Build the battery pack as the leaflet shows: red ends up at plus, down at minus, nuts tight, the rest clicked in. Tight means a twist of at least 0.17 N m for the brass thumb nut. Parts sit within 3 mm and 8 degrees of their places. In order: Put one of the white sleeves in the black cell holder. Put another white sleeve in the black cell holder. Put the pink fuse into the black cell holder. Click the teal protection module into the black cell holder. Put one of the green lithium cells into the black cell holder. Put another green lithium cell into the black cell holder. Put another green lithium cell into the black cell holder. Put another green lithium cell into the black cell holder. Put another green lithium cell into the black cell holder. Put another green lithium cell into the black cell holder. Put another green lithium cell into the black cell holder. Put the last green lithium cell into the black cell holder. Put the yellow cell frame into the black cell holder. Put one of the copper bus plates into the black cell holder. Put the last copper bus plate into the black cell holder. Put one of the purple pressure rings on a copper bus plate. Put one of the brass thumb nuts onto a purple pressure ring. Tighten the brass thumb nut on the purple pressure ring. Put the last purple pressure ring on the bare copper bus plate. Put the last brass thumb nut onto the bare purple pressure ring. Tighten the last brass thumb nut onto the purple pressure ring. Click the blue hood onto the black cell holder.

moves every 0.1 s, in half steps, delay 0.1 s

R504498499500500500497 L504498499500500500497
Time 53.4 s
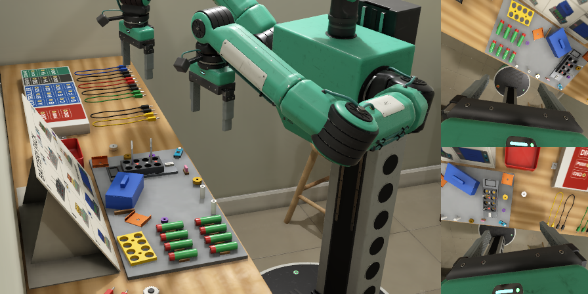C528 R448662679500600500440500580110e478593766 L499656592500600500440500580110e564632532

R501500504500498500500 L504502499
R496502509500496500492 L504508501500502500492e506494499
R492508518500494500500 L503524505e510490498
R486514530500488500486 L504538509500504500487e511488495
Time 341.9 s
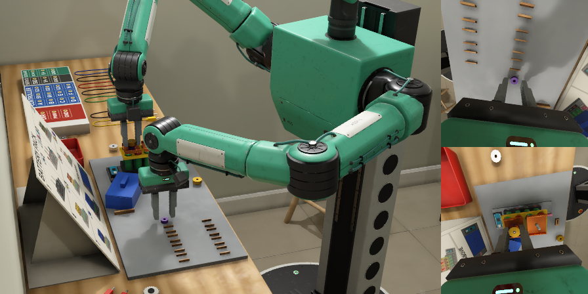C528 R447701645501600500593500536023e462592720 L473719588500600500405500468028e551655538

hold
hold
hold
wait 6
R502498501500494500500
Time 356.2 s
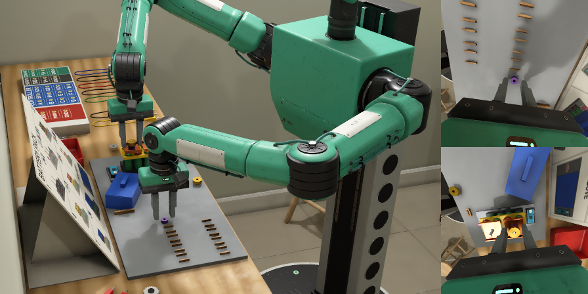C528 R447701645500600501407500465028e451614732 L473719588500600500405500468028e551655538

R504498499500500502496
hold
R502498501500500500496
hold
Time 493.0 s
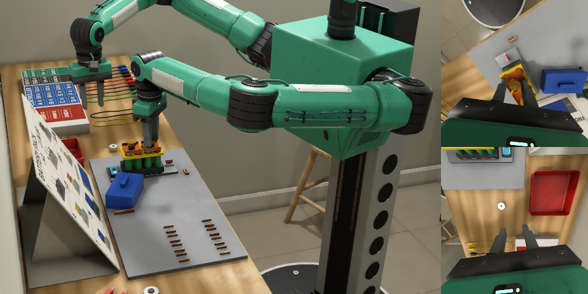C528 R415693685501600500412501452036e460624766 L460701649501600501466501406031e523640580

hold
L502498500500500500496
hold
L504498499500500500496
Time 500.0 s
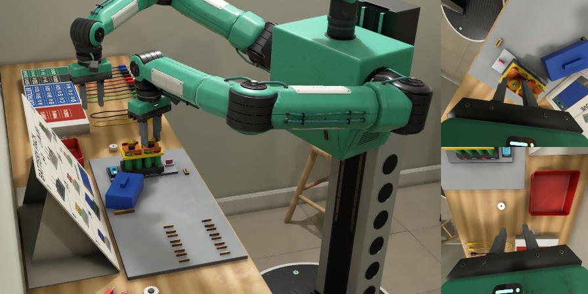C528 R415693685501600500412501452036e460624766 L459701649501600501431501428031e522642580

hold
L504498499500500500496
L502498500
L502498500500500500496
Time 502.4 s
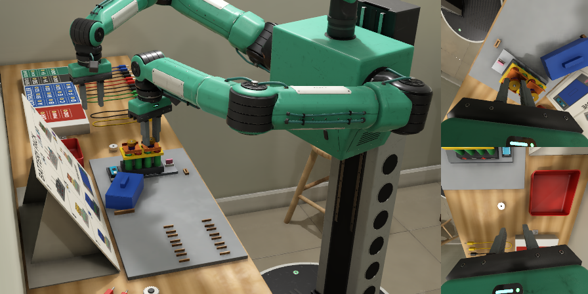C528 R415693685501600500412501452036e460624766 L460701649500600501427501431023e523642580

L502498500500522500500
L502498501500522500500
L502498501500520500500
L504498499500516500500
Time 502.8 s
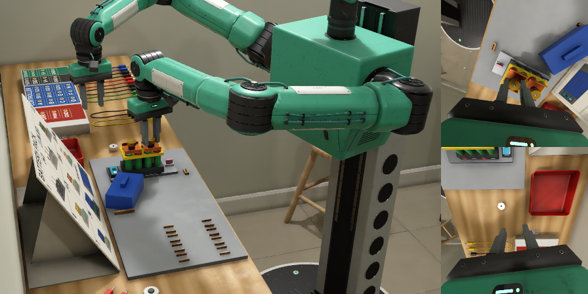C528 R415693685501600500412501452036e460624766 L459701649501600500418501443023e522642580

L504498499500512500500
L504498499500508500500
L504498499500508500500
L504498499500510500500
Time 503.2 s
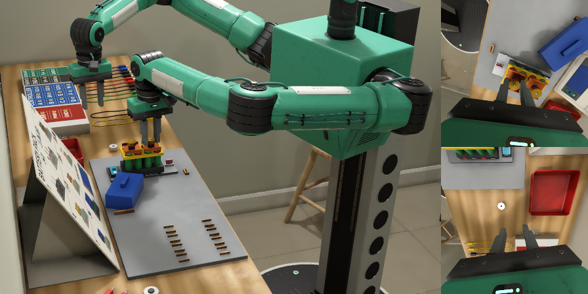C528 R415693685501600500412501452036e460624766 L460701649501600500414501449023e522642580

L504498499502508500500
L502498500502508500500
L502498500500508500500
L504498499500498500500
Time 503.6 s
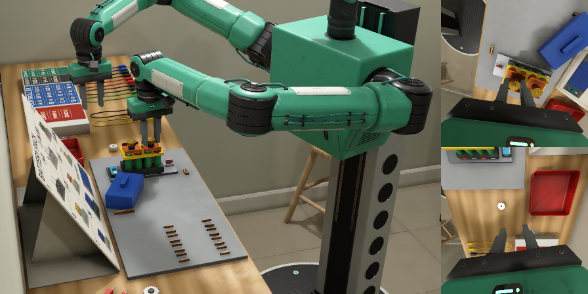C528 R415693685501600500412501452036e460624766 L460701649501600501411502454023e522643580

hold
hold
hold
hold
L504498499500500500515
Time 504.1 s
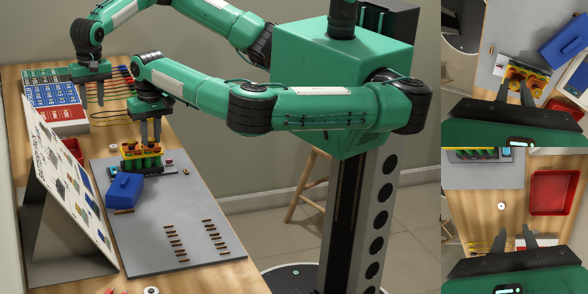C528 R415693685501600500412501452036e460624766 L460701649501600501412502453023e522643580

L504498499500500500512
hold
hold
hold
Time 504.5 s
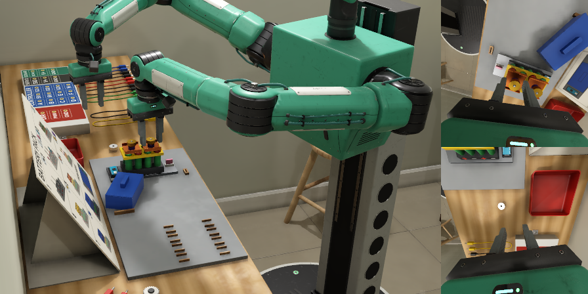C528 R415693685501600500412501452036e460624766 L460701649501600501412502453035e522643580

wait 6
L502498500500492500500
L502498500500470500500
L502498501500452500500
L502498501500452500500
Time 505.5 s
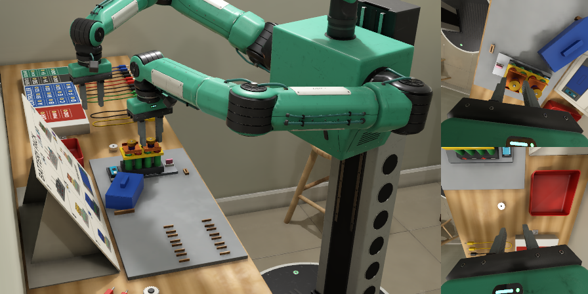C528 R415693685501600500412501452036e460624766 L460701649501600501417502445035e522643580

L502498500500474500500
L502496500500492502500
hold
hold
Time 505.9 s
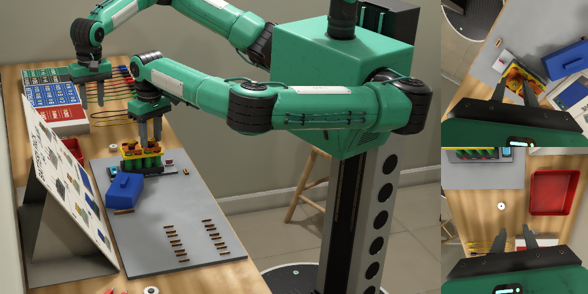C528 R415693685501600500412501452036e460624766 L459701649501600502431502428035e522642580

hold
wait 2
L504498499500500500464
hold
hold
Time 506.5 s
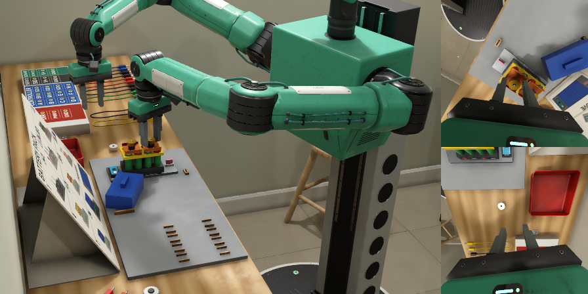C528 R415693685501600500412501452036e460624766 L459701649501600502431502428024e523642580

hold
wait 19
L504498499500504500500
L504498499500512500500
L502498500500518500500
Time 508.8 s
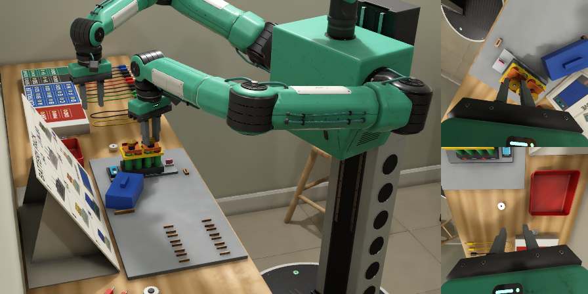C528 R415693685501600500412501452036e460624766 L459701649501600501429502429023e523642580

L502498500500522500500
L502498500500522500500
L504498499500522500500
L504498499500520500500
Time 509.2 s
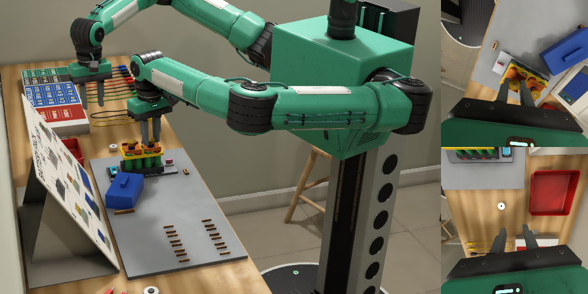C528 R415693685501600500412501452036e460624766 L459701649501600501419501441022e522642580

L504498499500516500500
L504498499500498500500
hold
hold
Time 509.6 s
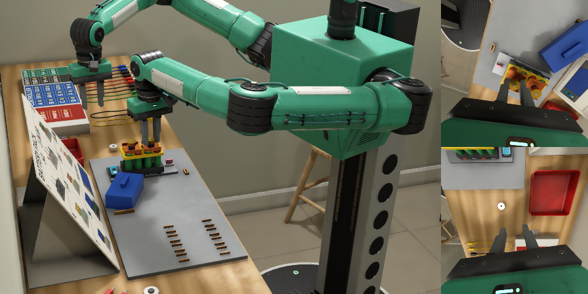C528 R415693685501600500412501452036e460624766 L459701649501600501417501445022e522642580

hold
hold
L504498499500498500515
L504498499500498500514
hold
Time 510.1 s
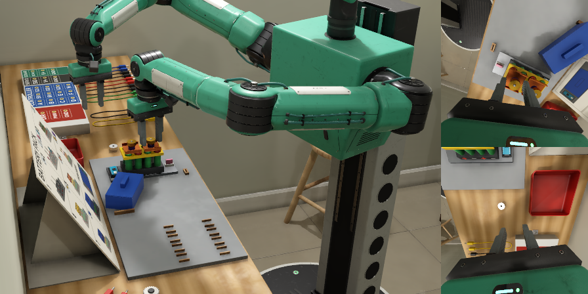C528 R415693685501600500412501452036e460624766 L460701649501600501417501444037e522642580

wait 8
L502490500
L502480500
L501468498500502500500
L500464492500506500503
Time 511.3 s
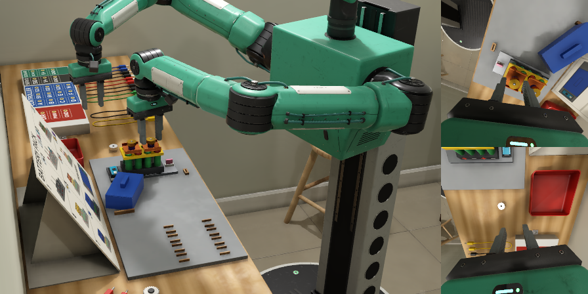C528 R415693685501600500412501452036e460624766 L459699649501600501417501444036e522641580

L495474479500514500500
L488488464500520502495
L483498453500526502500
L483502446500532500496
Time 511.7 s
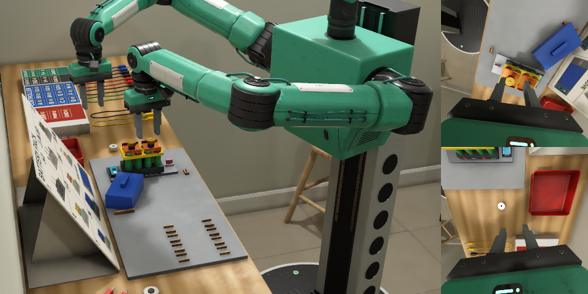C528 R415693685501600499412501452036e460624766 L458694645501600501412501452035e523639578

L483502442500536500500
L483502442499536502500
L481502443499534502500
L481502443500534500497
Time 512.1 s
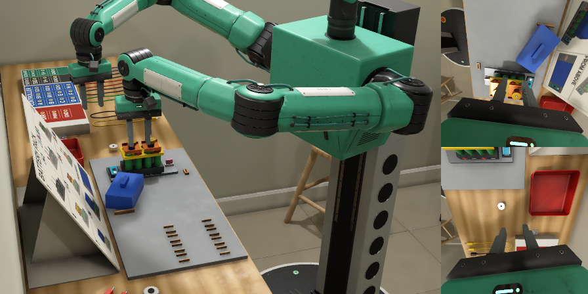C528 R415693685501600500412501452036e460624766 L453695633500600501403501475031e525641574

L481504443500536500500
L481508445500534502500
L485524452500528502500
L489540461499522502497
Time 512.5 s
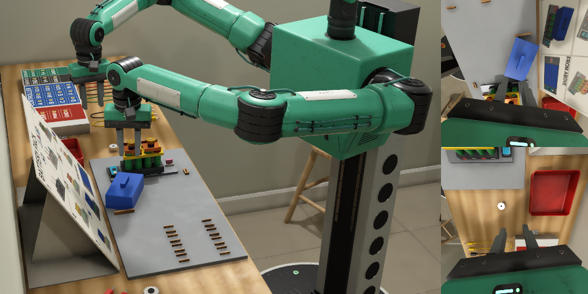C528 R415693685501600500412501452036e460624766 L448696621500600501400500501028e527643570

L494546475498514500500
L496542484500508500500
L500530492
L503518495
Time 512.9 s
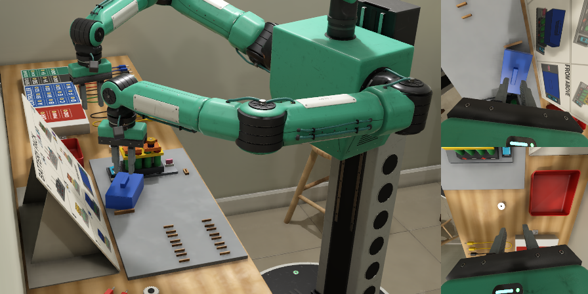C528 R415693685501600500412501452036e460624766 L446706615500600500401500513025e527648568

L504506499
hold
hold
hold
L503502497
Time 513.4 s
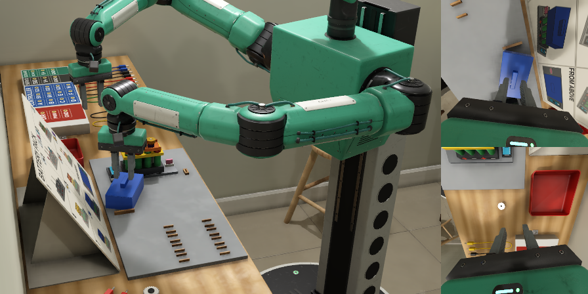C528 R415693685501600500412501452036e460624766 L446708615500600500401500513025e527649568

L503508497
L503514497
L504516499
L504514499
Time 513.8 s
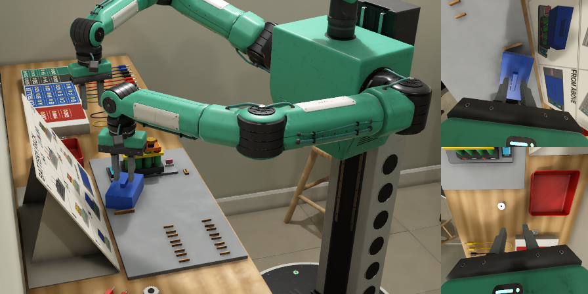C528 R415693685501600500412501452036e460624766 L446710614500600500401500513025e527650568

L504510499
hold
hold
L504498499500500500492
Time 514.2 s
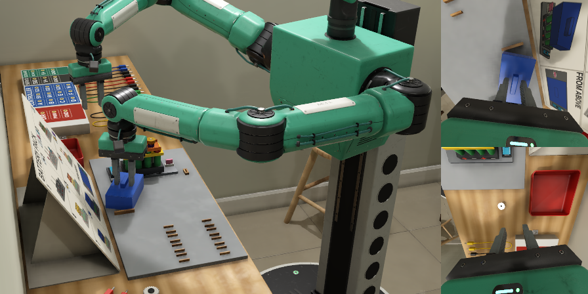C528 R415693685501600500412501452036e460624766 L446713614500600500401500513026e527652568

hold
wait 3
L502498500500500500492
hold
L502498500500500500495
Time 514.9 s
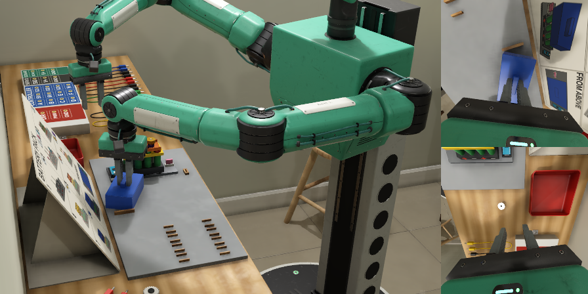C528 R415693685501600500412501452036e460624766 L446713614500600500401500513012e527652568

hold
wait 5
L504496499
L502494501
L502486501
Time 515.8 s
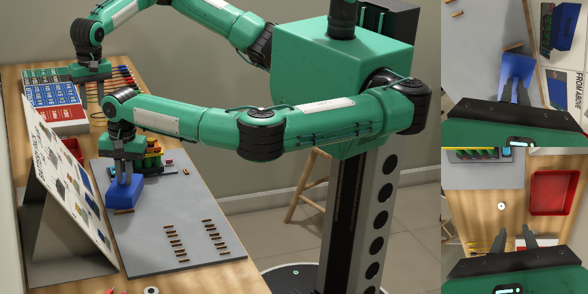C528 R415693685501600500412501452036e460624766 L446713614500600500401500513011e527652568

L502478501
L504476499499502502500
L506476499
L504464499500504500500
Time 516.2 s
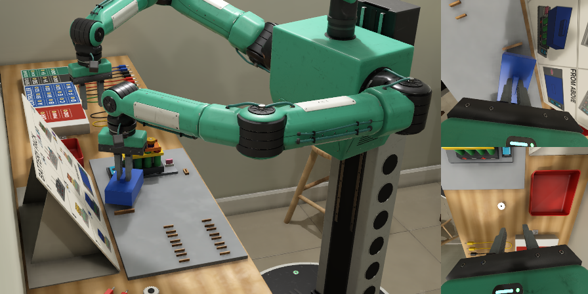C528 R415693685501600500412501452036e460624766 L446709614499600500401500514011e527650568

L502448500502506500500
L502430500500508500500
L504422499500510500500
L508420506500516500500
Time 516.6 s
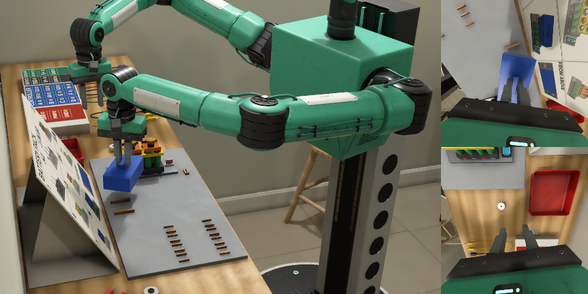C528 R415693685501600500412501452036e460624766 L446697614500600500402500519011e528645568

L509428514500520500500
L510450526498528500500
L511474537500534500500
L509492539500534500500
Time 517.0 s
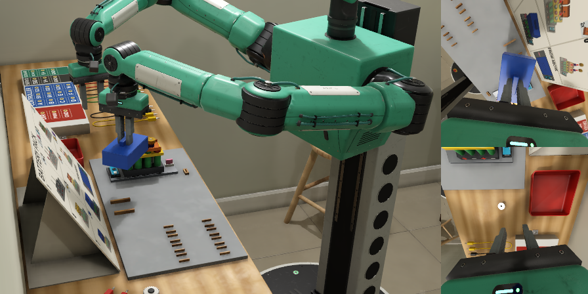C528 R415692685501600500412501452036e460624766 L447685618500600500407500535011e528637570

L510496541500536500500
L511496540500536500500
L511496540500536500500
L511496540500536500500
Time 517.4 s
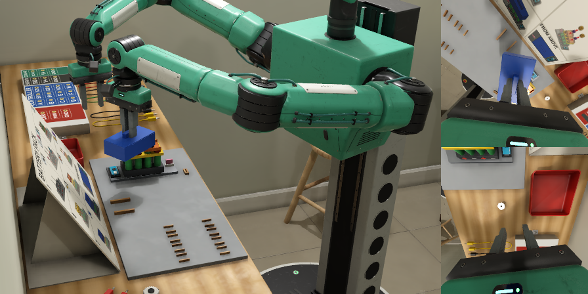C528 R415693685501600500412501452036e460624766 L449684627500600500419500559011e526637573

L512498542500536500500
L512498542500536500500
L514498542500536500500
L513498540500534500500
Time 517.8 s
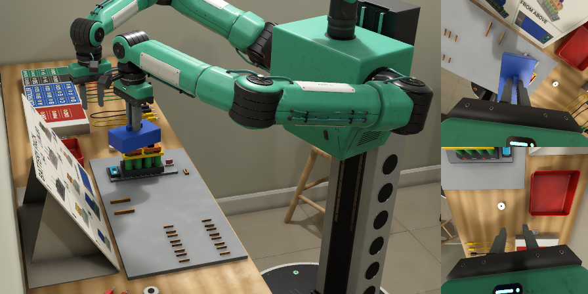C528 R415693685501600500412501452036e460624766 L451684636500600500438500578011e524637578

L513498538500534500500
L512500534500532500500
L511500528500528500500
L509502522500522500500
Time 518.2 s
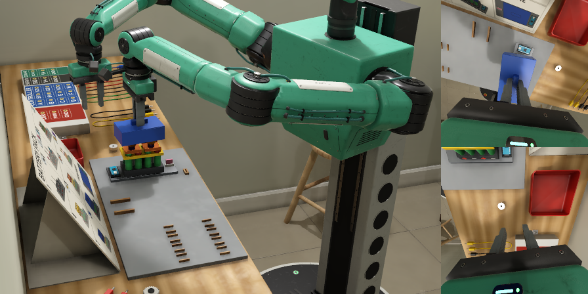C528 R415693685501600500412501452036e460624766 L453684644500600499458500591011e523637582

L506504517500516502500
L504508509500510502500
L503512503
hold
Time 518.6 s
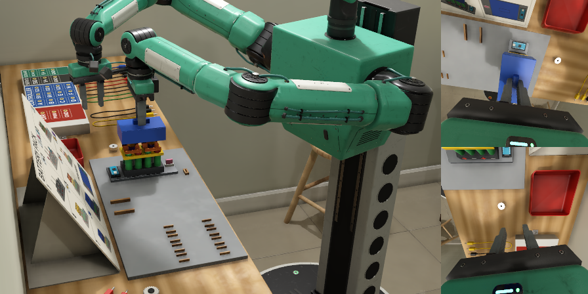C528 R415693685501600500412501452036e460624766 L453686647499600500469500595011e522638583

hold
hold
hold
L502500500502500500500
L500504500501498498500
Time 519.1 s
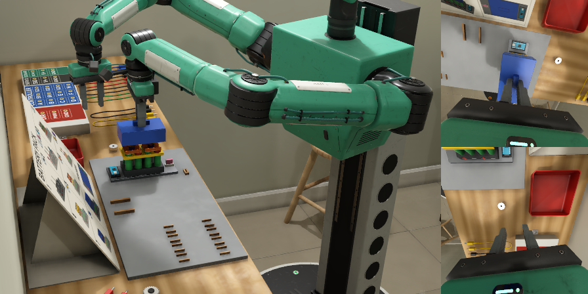C528 R415693685501600500412501452036e460624766 L453687647499600500468500595011e522639583

L500506500
L502508500
L504510499
L504512501
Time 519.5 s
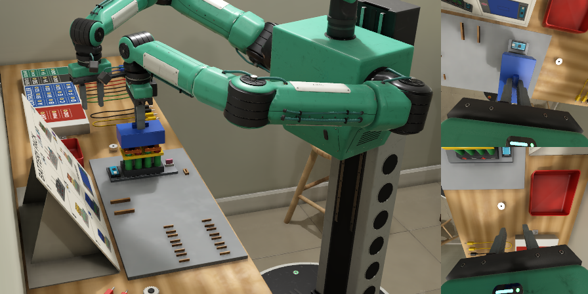C528 R415693685501600500412501452036e460624766 L453689647500600500468500595011e521640584

L504510501
L502510501
L502508500
L504508499
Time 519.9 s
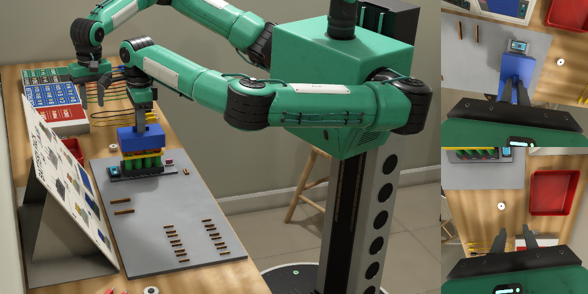C528 R415693685501600500412501452036e460624766 L453692647501600500468500595011e521641584

L504508499
L502510500
L502508500
L504506499
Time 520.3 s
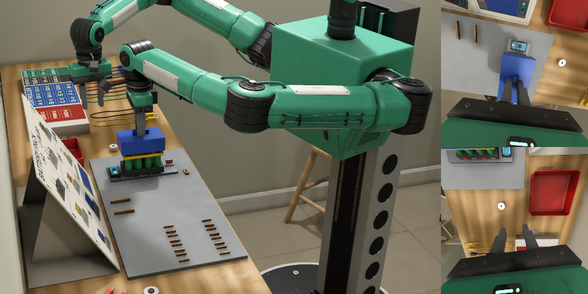C528 R415693685501600500412501452036e460624766 L453694647500600500468500595011e521643583

L506504499
L504502499
hold
hold
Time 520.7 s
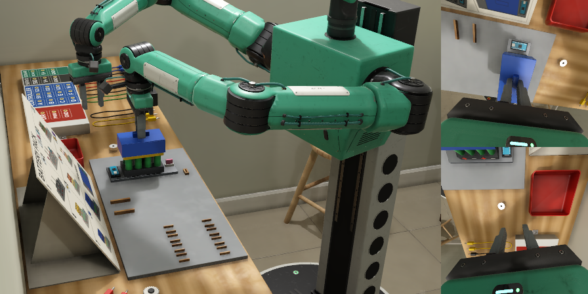C528 R415693685501600500412501452036e460624766 L453695647500600500468500595011e521643583

hold
L504498499
L506498501
L506500501500502500500
L504500501
L502502500
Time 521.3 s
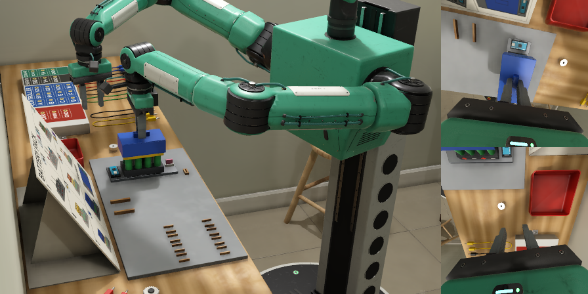C528 R415693685501600500412501452036e460624766 L453695647500600500468500595011e521643583

L502502500
hold
L504500499
L504502499
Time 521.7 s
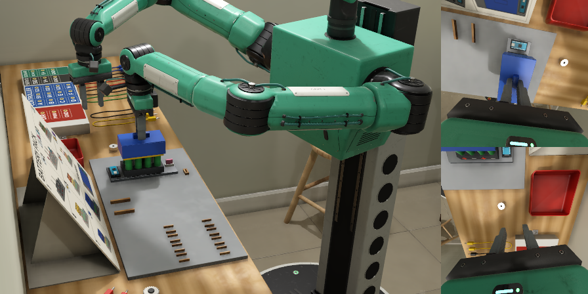C528 R415693685501600500412501452036e460624766 L453696647501600500468500595011e521644583

L504502499
L504502501
L502502501
L502504501
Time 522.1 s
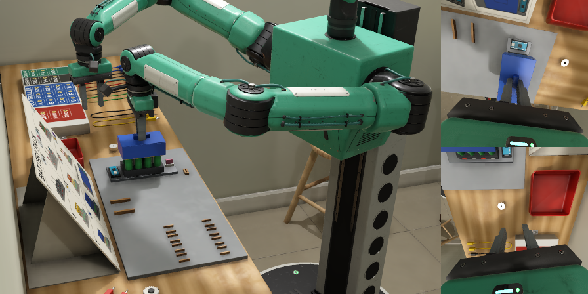C528 R415692685501600500412501452036e460624766 L453697647500600500468500595011e521644583

L504498501
L504496501
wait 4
L502494501
hold
hold
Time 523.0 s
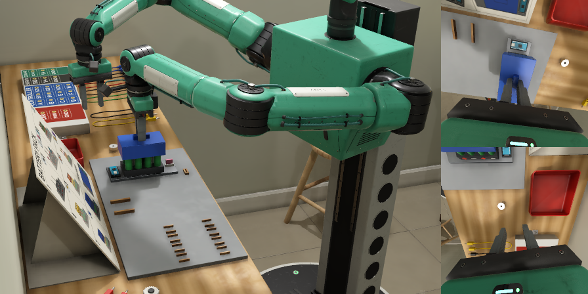C528 R415693685501600500412501452036e460624766 L453697647501600500468500595011e521644583

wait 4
L504498499
hold
hold
hold
L504498501500500500523
hold
L502498500
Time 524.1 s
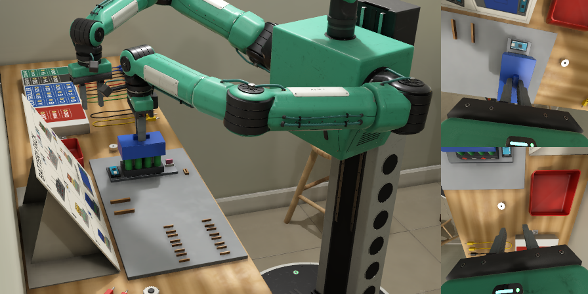C528 R415693685501600500412501452036e460624766 L453697647501600500468500595021e521644583

hold
hold
hold
hold
L504488499500500500505
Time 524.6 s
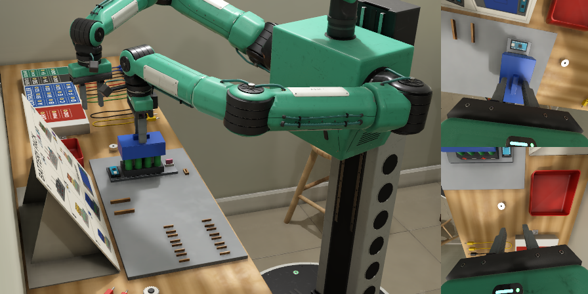C528 R415693685501600500412501452036e460624766 L453697647501600500468500595034e521644583

L503478497500500502507
L503464497
L505454497500500500506
L510450489
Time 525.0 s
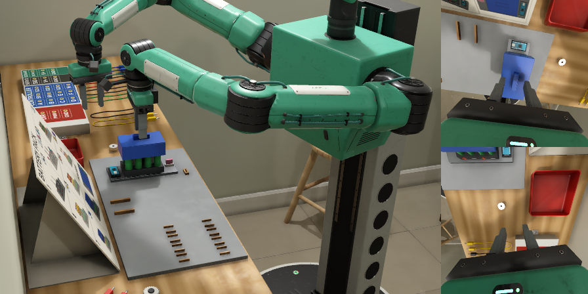C528 R415693685501600500412501452036e460624766 L453692647500600500468500595047e521642583

L519456477500500500504
L533468457
L546478440500500500506
L554482430
